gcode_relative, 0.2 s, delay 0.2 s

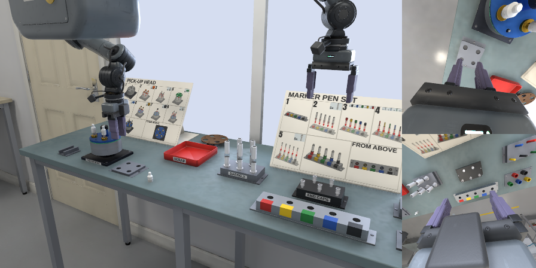R 434 -483 316, 0 0 -100, 0 -100 0, 94. L 207 175 140, 0 0 -100, 96 27 0, 32. Base. Camera -445 -729 496, 74 59 -32, 62 -79 -2

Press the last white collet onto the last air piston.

T2 G91 G1 X-1.8 Y-40.7 Z-18.1 A0.1 B-0.1 C-2.2 S31.6
